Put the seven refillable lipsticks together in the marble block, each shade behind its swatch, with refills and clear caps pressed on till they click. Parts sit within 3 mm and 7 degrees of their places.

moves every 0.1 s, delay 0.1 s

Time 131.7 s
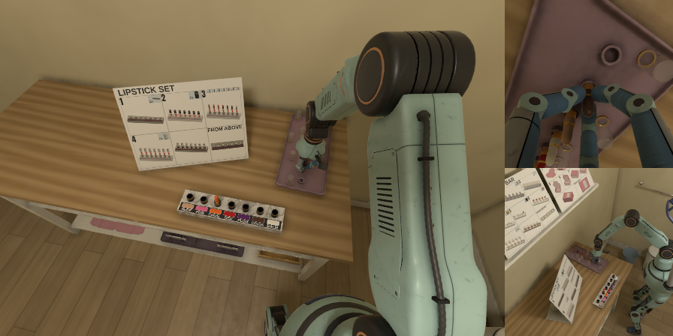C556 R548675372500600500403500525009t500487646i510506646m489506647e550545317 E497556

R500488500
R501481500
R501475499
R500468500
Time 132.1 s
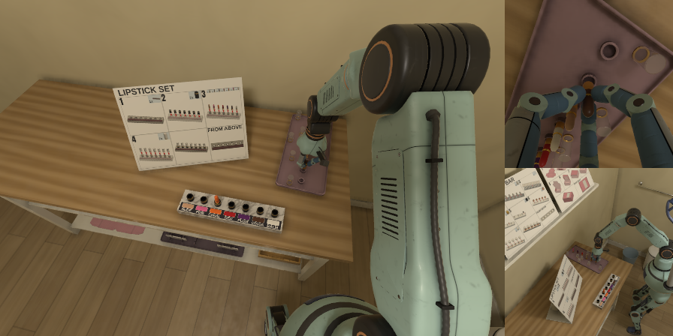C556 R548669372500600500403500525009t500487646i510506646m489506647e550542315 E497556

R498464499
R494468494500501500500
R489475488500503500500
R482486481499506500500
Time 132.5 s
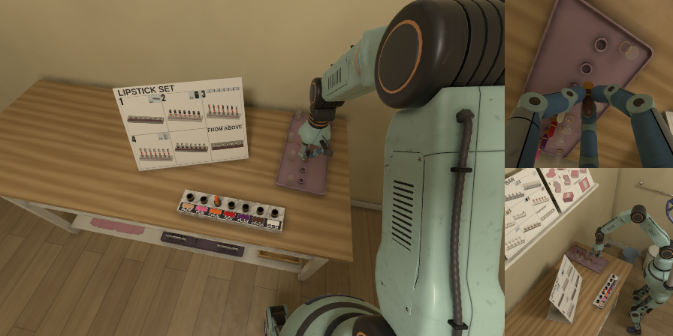C556 R547655370500600500404500527009t500487646i510506646m489506647e549533308 E497556

R476494475499508500500
R473499471500509500500
R471500470500510500500
R471501470499509501500
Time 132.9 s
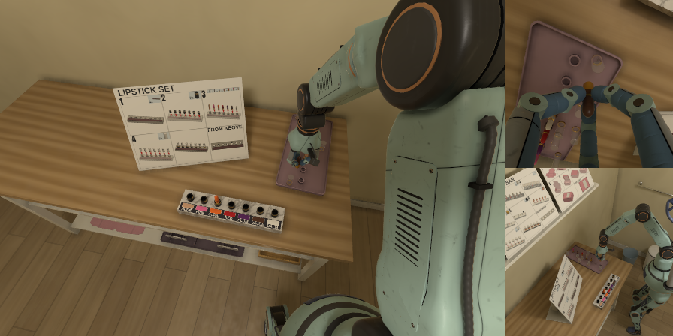C556 R536652359501600500408501538009t500487646i510506646m489506647e545527301 E497556

R471501470499509501500
R472501471500509500500
R472501470500509500500
R472501470500509501500
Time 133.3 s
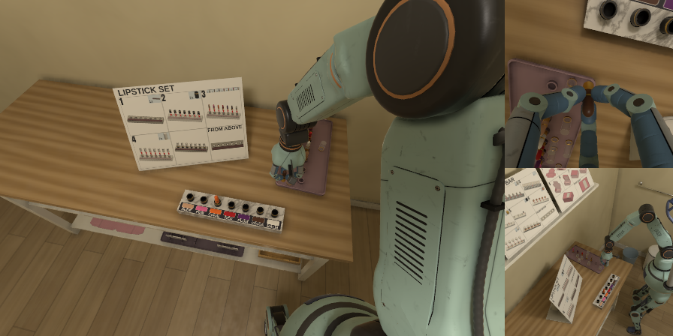C556 R523653346501600500414500551009t500487646i510506646m489506647e539522294 E497556

R472501470499509501500
R472501470499509500500
R474502472499509500500
R480508478500507501500
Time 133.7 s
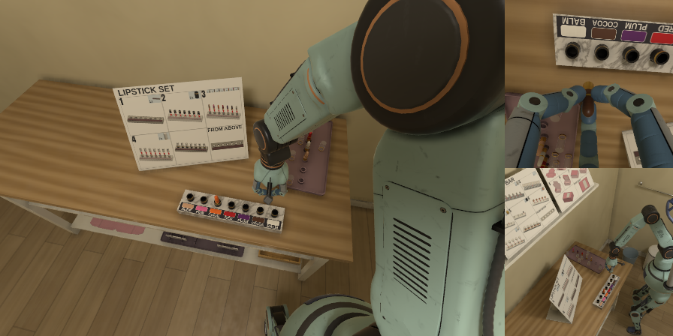C556 R511653333501600500422501562009t500487646i510506646m489506647e534519289 E497556

R488515486500504501500
R495519494
R499518499
R500514500
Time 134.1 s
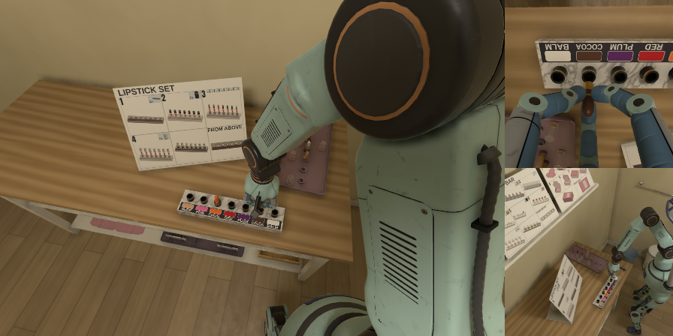C556 R506660327500600500425500566009t500487646i510506646m489506647e530521289 E497556

R500508500500500500500i482489487
hold
R500501500
hold
hold
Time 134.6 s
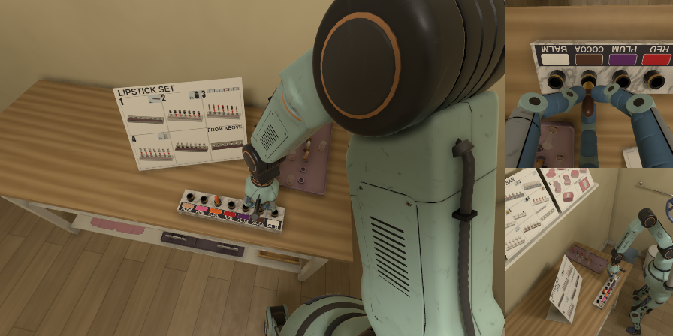C556 R506663327500600500425500567009t500487646i510505646m489506646e528523292 E497556

hold
R500501501
R500503501
R500504500
R500504499
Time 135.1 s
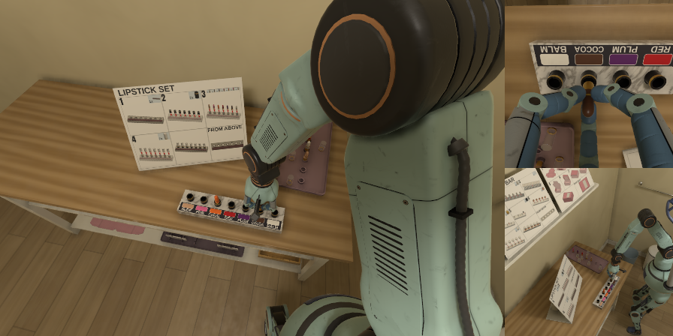C556 R506664328500600500425500566009t500487646i510505646m489506646e528524293 E497556

R500504499
R500504500
R500504501
R500504501
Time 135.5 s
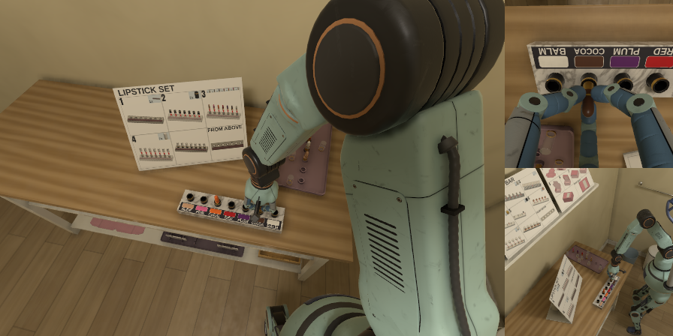C556 R506665327500600500425500566009t500487646i510505646m489506646e527525294 E497556

R500503500
R500503499
R500504499
R500504500
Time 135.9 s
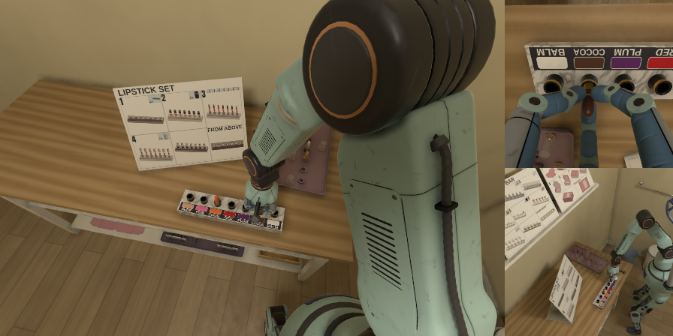C556 R506667327500600500425500566009t500487646i510505646m489506646e527526295 E497556

R500504500
R500504500
R500503500
R500503500
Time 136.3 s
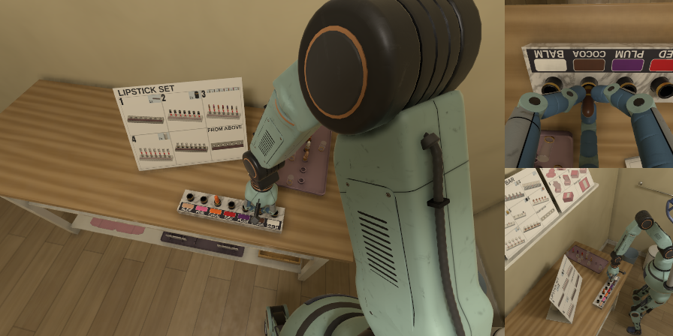C556 R506669327500600500425500566009t500487646i510505646m489506646e526527296 E497556

R500504500
R500504500
hold
hold
R500500500
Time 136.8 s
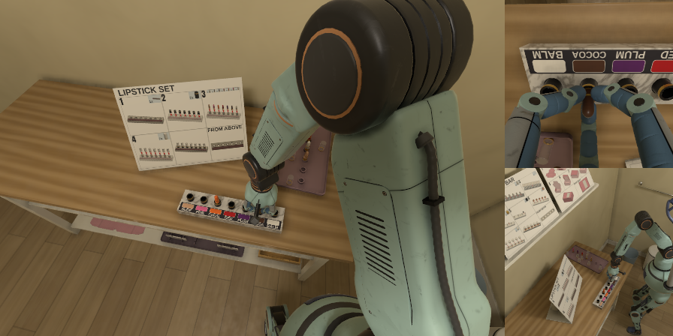C556 R506670327500600500425500567009t500487646i510505646m489506646e526528297 E497556

hold
hold
hold
R500500500
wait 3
Rt500511494i487493492m514491491
Rt500503498i496498498m504497498
Rt500499500i501501500m499501500
Rt500497500i503501500m497502500
Rt500496500i503502500m497502500
hold
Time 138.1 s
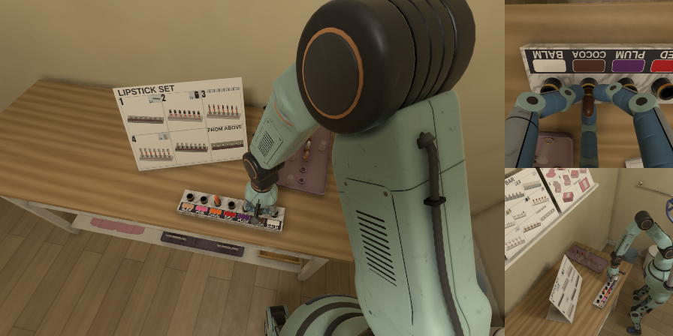C556 R506669327500600500425500566014t500485646i513507646m487508647e526528297 E497556

Ri502501500m498501500
Ri502501500
hold
R500501500i501501500
hold
R500498500t500499500
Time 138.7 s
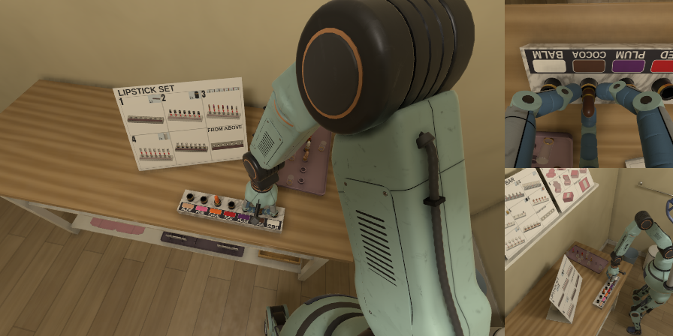C556 R506670327500600500425500566020t500482646i515508646m485509647e526528297 E497556

R500494500
R500490500
R500487500
R500485500
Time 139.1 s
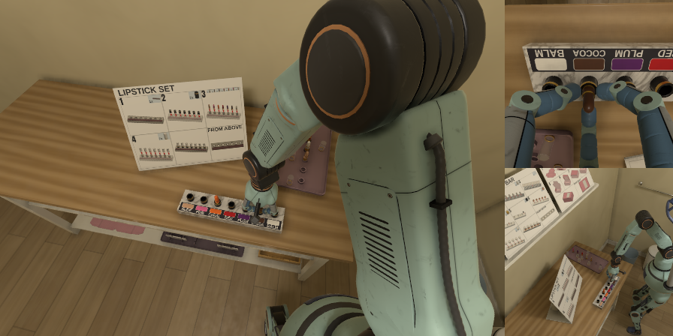C556 R506667327500600500425500566020t500482646i516509646m484509647e527526295 E497556

R500485500
R500486500
R499490500
R499495500
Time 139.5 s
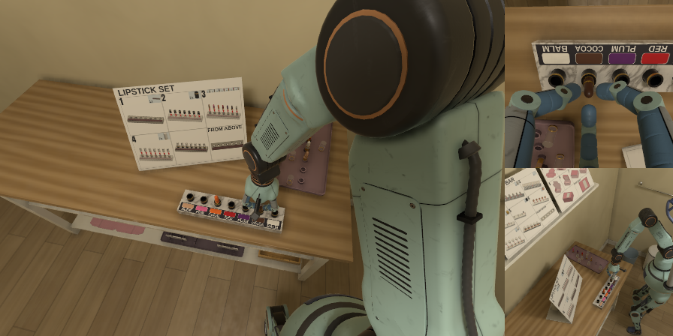C556 R506661327500600500425500567020t500481646i516509646m484509647e529522291 E497556

hold
R500500500
hold
R501499501
R503495504
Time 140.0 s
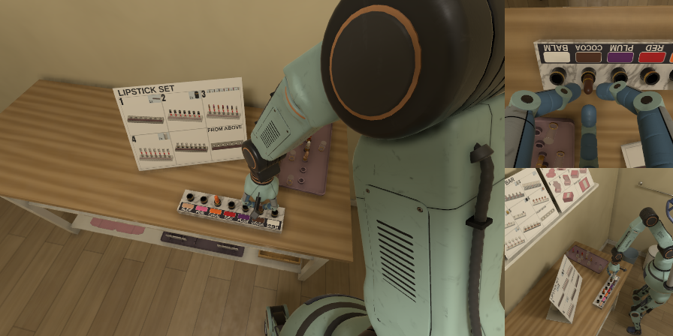C556 R506660327500600500425500566020t500481646i516509646m484509647e529522290 E497556

R506492507
R510489512
R514489518500498500500
R520494525500495500500
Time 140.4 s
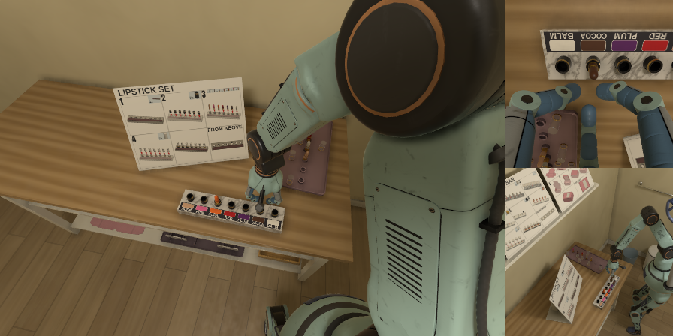C556 R510656331500600500425500566020t500481646i516509646m484509647e532520289 E497556

R524499531500493500500
R526500533500492500500
R526500534500491499500
R526500532500491499500
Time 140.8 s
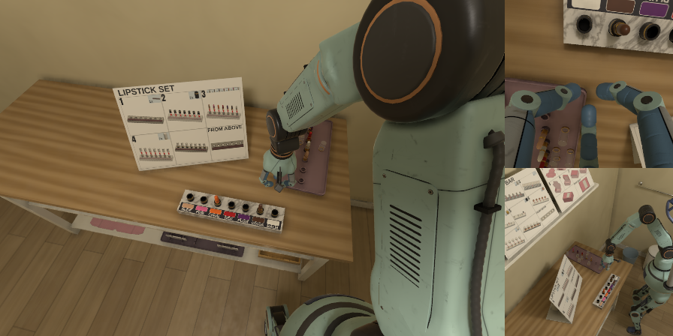C556 R520655345500600499418500557020t500481646i516509646m484509647e537522294 E497556

R526500532501491500500
R526501533501491500500
R526501533500492499500
R526500534500492499500
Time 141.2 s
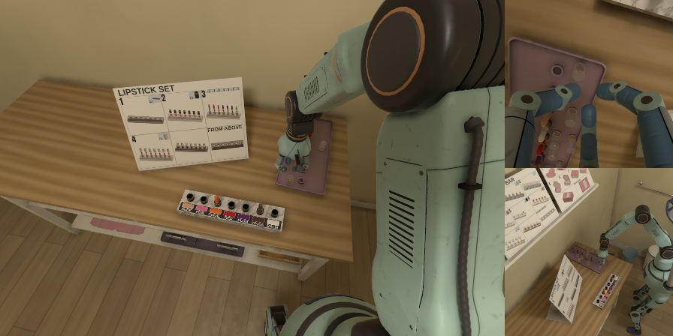C556 R531655359500600499411500546020t500481646i516509646m484509647e542527301 E497556

R526500533501491500500
R527500533501491500500
R526501533501492500500
R525502532500492500500
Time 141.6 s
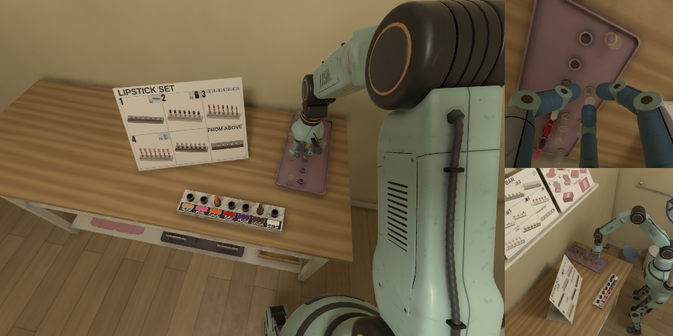C556 R543655374500600499406500534020t500481646i516509646m484509647e547534308 E497556

R522505528500492499500
R514512518501495499500
R505518508
R501518502
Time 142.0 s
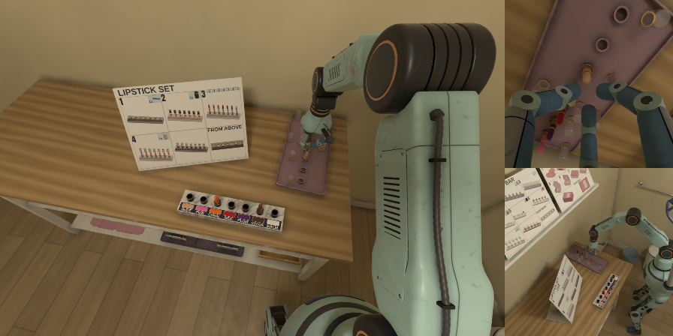C556 R551659384500600499403500525020t500481646i516509646m484509647e551542315 E497556

R500514500
hold
R500502500
hold
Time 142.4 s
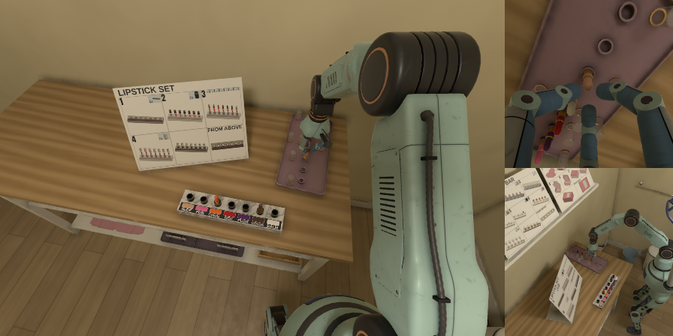C556 R551664384500600500403500525020t500481646i516509646m484509647e551545317 E497556

R500500500
R500500500
R500503500
R500507500
R500510500
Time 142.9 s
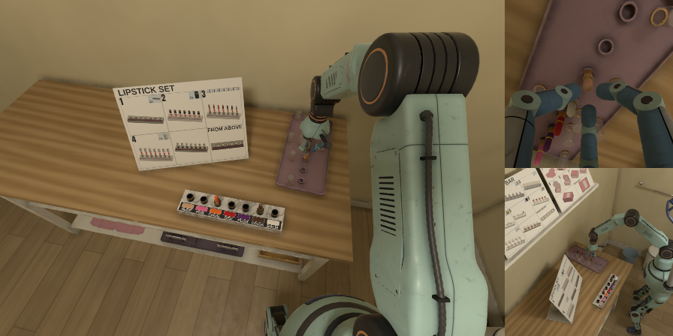C556 R551665384500600500403500525020t500481646i516509646m484509647e551545317 E497556

R500513500
R500516499
R500516500
R500513500
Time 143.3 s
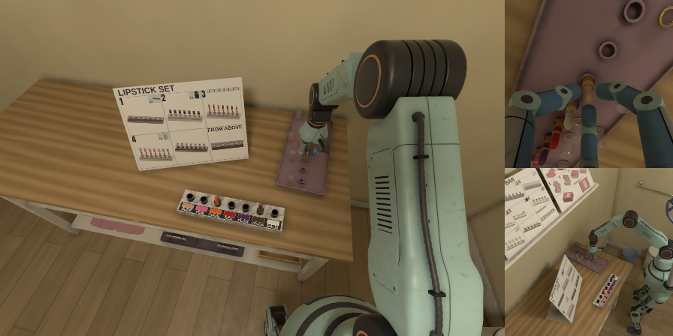C556 R551671384500600500403500525020t500481646i516509646m484509647e551549319 E497556

R500510500
R500507500
R501504500
R501502500
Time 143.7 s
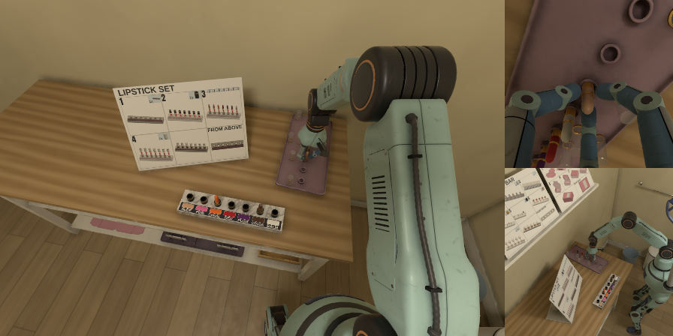C556 R551675384500600500403500525020t500481646i516509646m484509647e551552321 E497556

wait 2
Ri499500500m501499500
Rt500504500i496498500m504498500
hold
Rt500504500i496498500m504498500
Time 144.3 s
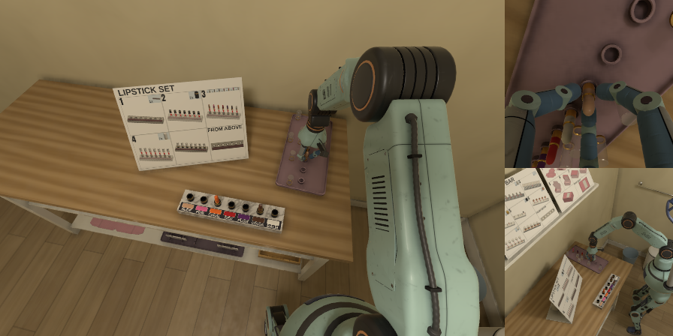C556 R551675384500600500403500525019t500482646i515509646m485508647e551552321 E497556

Rt500504500i496497500m505497500
Rt500502500i498499500m501500500
Rt500505497i492495495m508495495
Rt500511494i485491490m515491490
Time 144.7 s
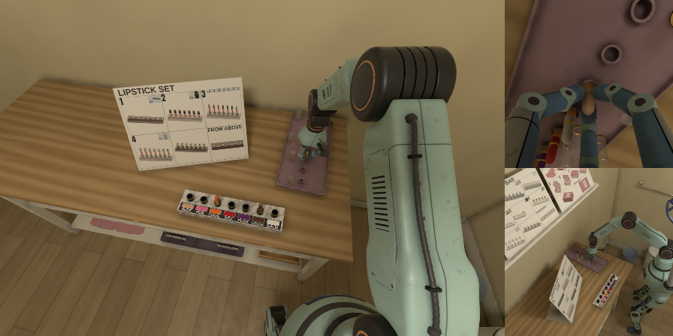C556 R551675384500600500403500525012t500486647i512507647m488507648e551552321 E497556

Rt500515491i480488486m520488486
Ri482490488m519489487
hold
hold
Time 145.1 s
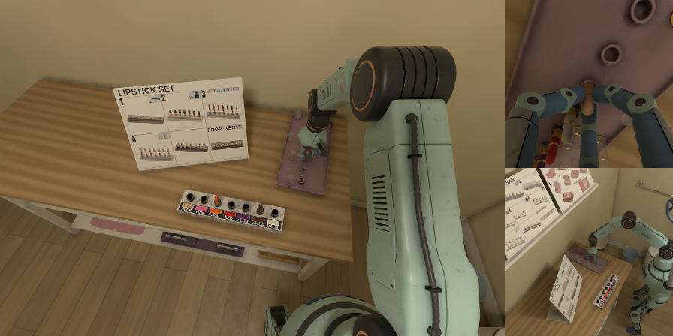C556 R551675384500600500403500525009t500487645i510506646m490506646e551552321 E497556

R499494500t500514493
R499487500
R500480500
R500473500
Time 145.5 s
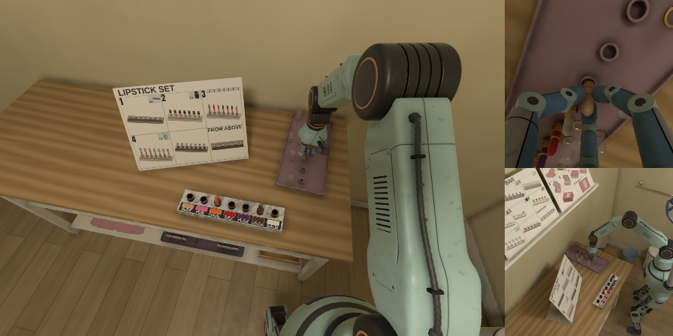C556 R551671384500600500403500525009t500487646i510506646m490506646e551550320 E497556

R500466500
R498462499
R491468496500501500500
R481476493499502500500
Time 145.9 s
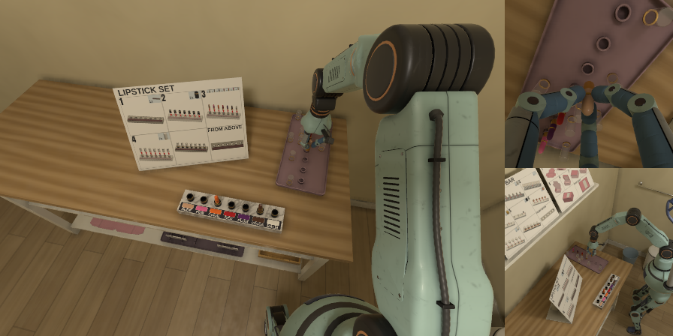C556 R550656384500600500403500525009t500487646i510506646m490506646e551542315 E497556

R471488488499504500500
R465496485500505500500
R462499484500505500500
R461500483500505500500
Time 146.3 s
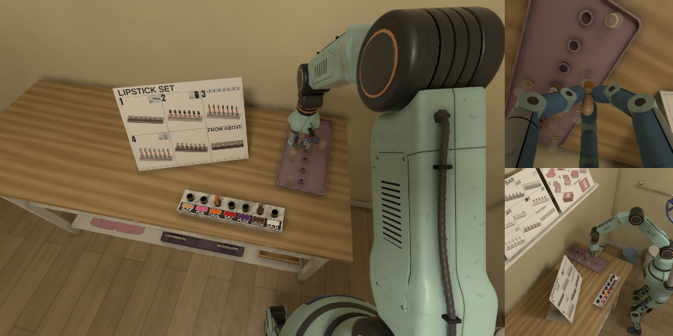C556 R537652378501600500405501531009t500487646i510506646m490506646e546536310 E497556

R460501484500505501500
R460501483499505501500
R460501483499505500500
R461501483500506500500
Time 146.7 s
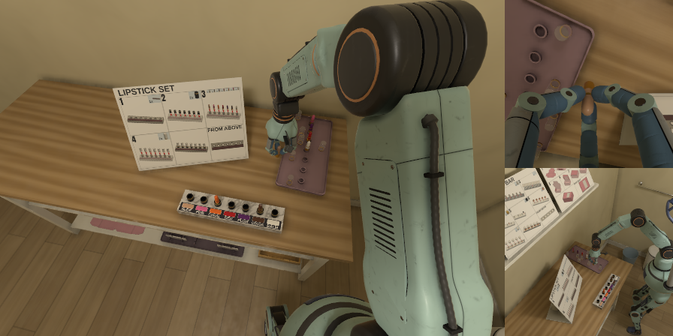C556 R520652371501600500408501538009t500487646i510506646m490506646e538534307 E497556

R460501483500506501500
R461501483500505501500
R461501483500505500500
R461500483500505500500
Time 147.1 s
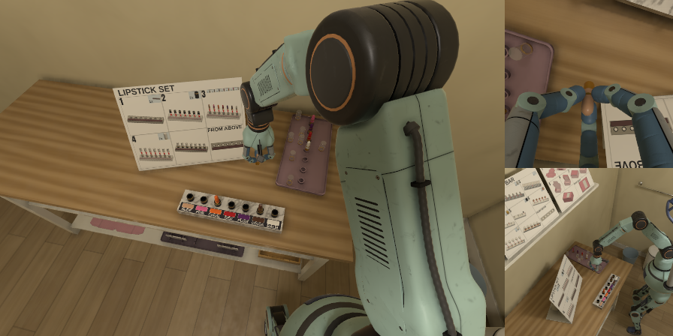C556 R502652363501600500411500546009t500487646i510506646m490506646e529533303 E497556

R461500483500505501500
R461500483499505501500
R460501483499505500500
R460501483500505500500t500514492i483489488m517488488
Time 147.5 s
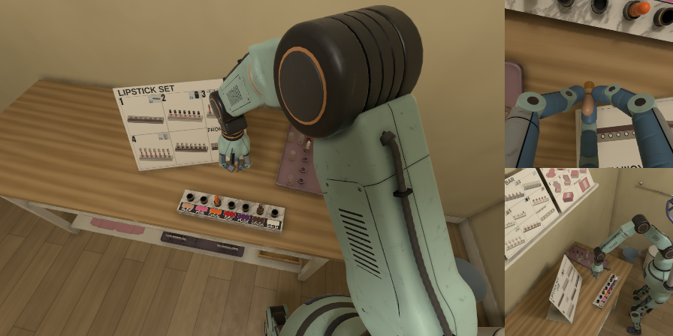C556 R485652356501600500415501553009t500487646i510506646m490506646e521533300 E497556

R460501483500505501500
R461500482500505501500
R461500482500505500500
R460500483500505500500
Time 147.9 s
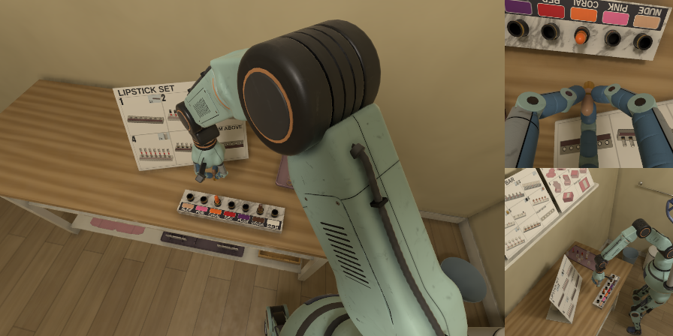C556 R468653348501600500420500559009t500487646i510506646m490506646e512535297 E497556

R460501483500505501500
R463501484500505501500
R472507488500504501500
R480514492500503501500
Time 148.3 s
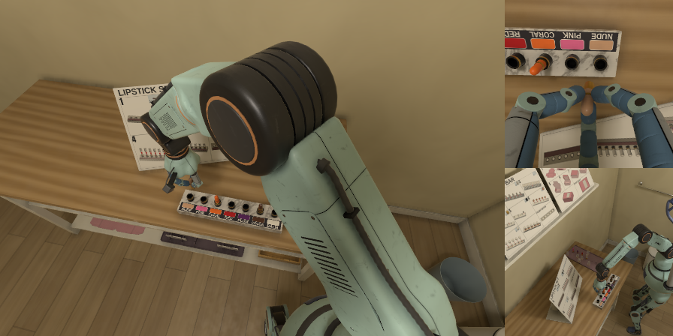C556 R451653341501600500424500565009t500487646i510506645m489506646e504538294 E497556

R490519496
R496519499
R500514500
R500508500
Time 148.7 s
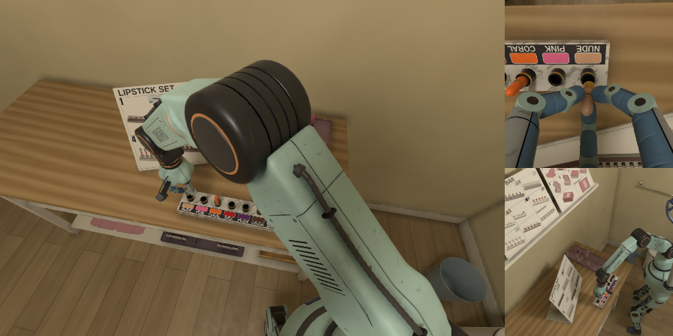C556 R447661339500600500426500567009t500487646i510506645m489506646e499544295 E497556

hold
R500502500
hold
hold
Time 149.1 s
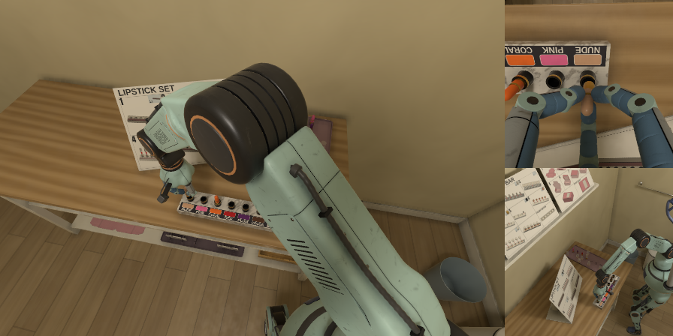C556 R447663339500600500426500567009t500487646i510506645m489506646e498545295 E497556

hold
R500501501498500498500
R500503502496500496500
R500505502497500496500
R500505501t500515492i484488489m518489488
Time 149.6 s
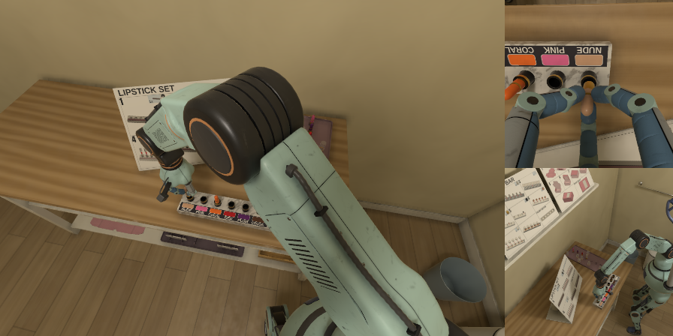C556 R447663340503600497426504567009t500487646i510506645m489506646e497547297 E497556

R500504500
R500503500
R500504500
R500504500
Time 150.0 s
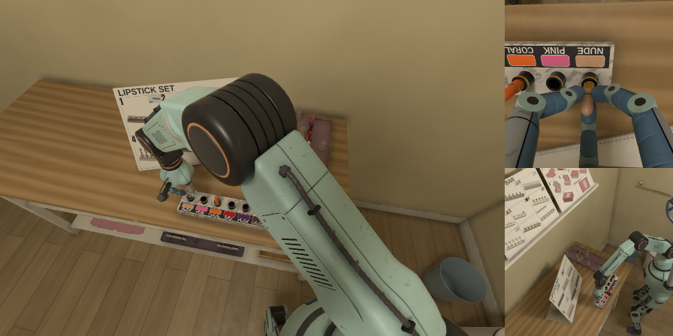C556 R447665340505600496426506567009t500487646i510506646m490506646e496549297 E497556

R500504500
R500504500
R500504500
R500504500
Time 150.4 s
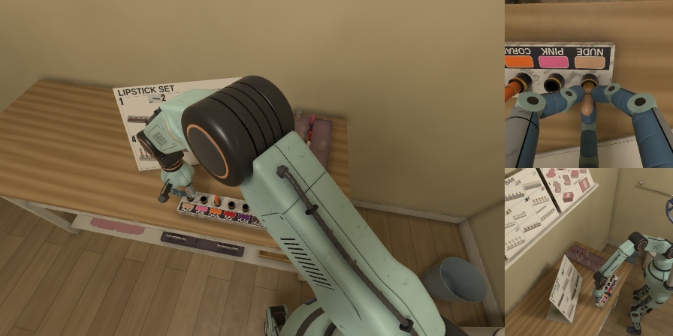C556 R447667340505600496426506567009t500487646i510506646m490506646e496550298 E497556

R500504500
R500504500
R500504500
R500503500
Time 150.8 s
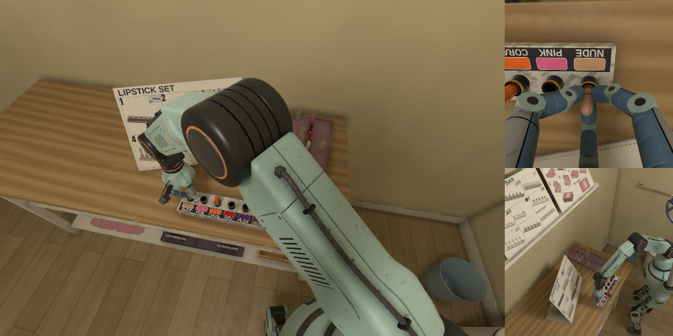C556 R447669340505600496426506567009t500487646i510506646m490506646e496551298 E497556

R500503500
R500504500
hold
hold
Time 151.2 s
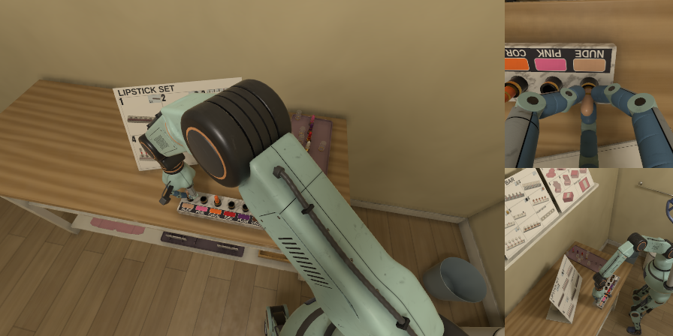C556 R447670340504600496426506567009t500487646i510505645m490506646e495552298 E497556

R500500500
hold
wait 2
Ri484489489m517488489
hold
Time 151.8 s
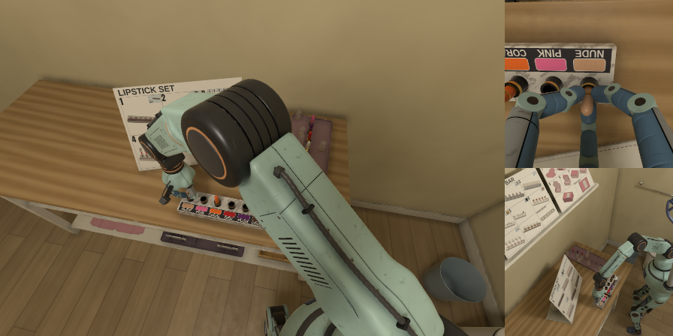C556 R447669340504600496426506567009t500486646i511506646m490506646e495552298 E497556

R500501500t500508496i491494495m509494495
Rt500501500i499500500m501500500
Rt500498500i502501500m498501500
Rt500497500i503501500m497502500
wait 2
Rt500501500i501501500m498501500
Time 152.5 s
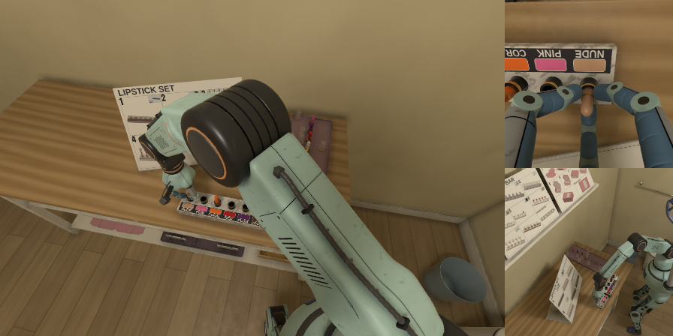C556 R447670340505600496426506567016t500483646i513507646m487508646e495552298 E497556

Rt500499500i502502500
Rm498501500
R500499500i502502501
R500497500t500499501
R500495500
R500492500
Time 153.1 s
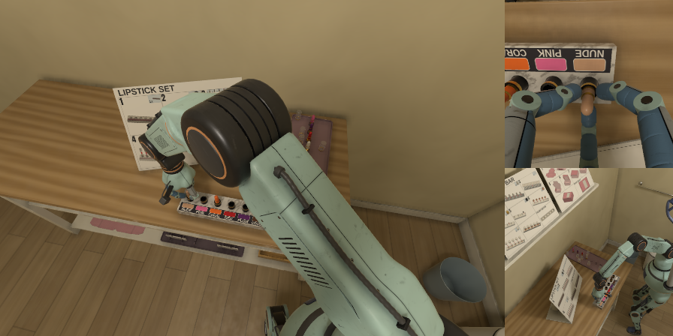C556 R447669340504600496426506567020t500482646i516509646m485509646e495551298 E497556

R500488500
R500486500
R500485500
R500485500
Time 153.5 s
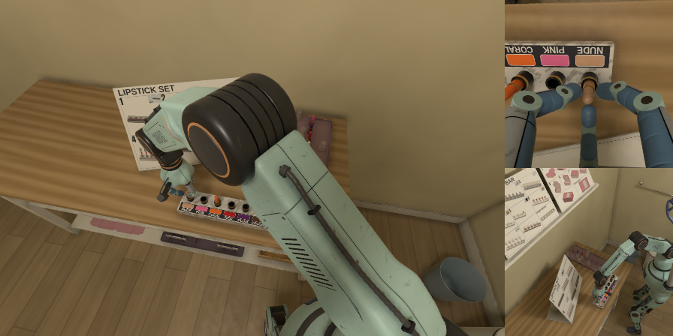C556 R447664340504600496426506567021t500482647i516509647m485509646e497549297 E497556

R500487500
R500492500
hold
R500499500
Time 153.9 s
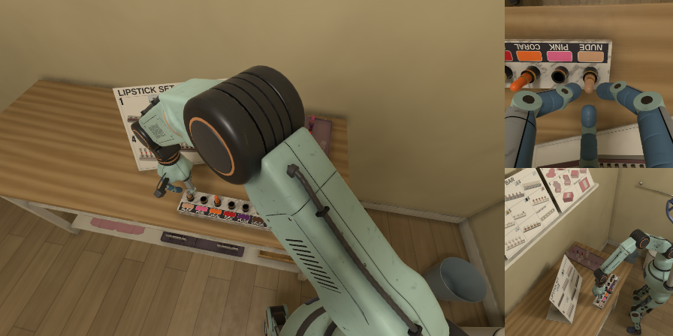C556 R447659340504600496426506567021t500482647i516509647m485509646e498546296 E497556

hold
hold
R504496502
R508492504
R515489506
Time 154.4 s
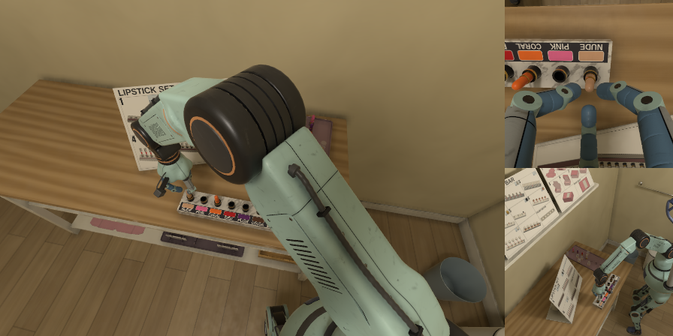C556 R448658340504600496426506567021t500482647i516509647m485509646e499545296 E497556

R521489508500501500500
R530492511500503500500
R538497511500504500500
R542499512501505500500
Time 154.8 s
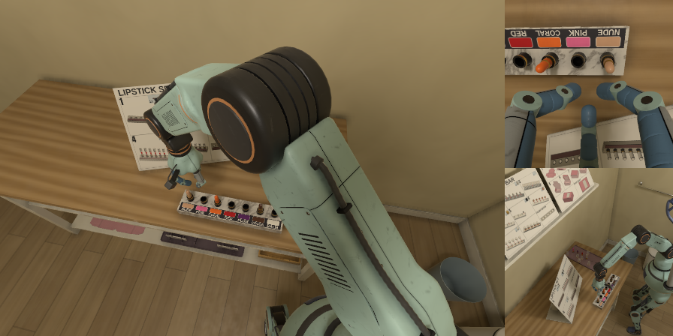C556 R457654344504600496427505568021t500482647i516509647m485509646e505540296 E497556

R543499511501505500500
R542499511500505500500
R541499511500505500500
R542500511500505500500
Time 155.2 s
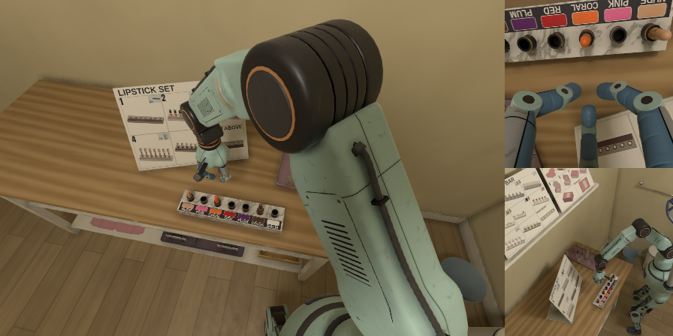C556 R476653349503600497432504573021t500482647i516509647m485509646e514535298 E497556

R543499512500505500500
R542499512501505499500
R541499511501504499500
R542500510500504500500
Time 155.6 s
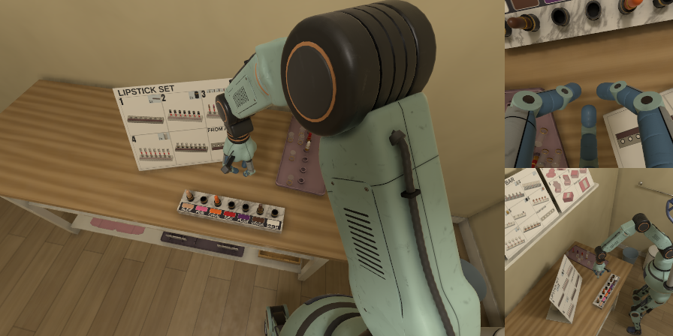C556 R494653354502600497438504578021t500482647i516509647m485509646e524531300 E497556

R542499510500505500500
R543499511501505500500
R542499512501505500500
R541499514500507499500
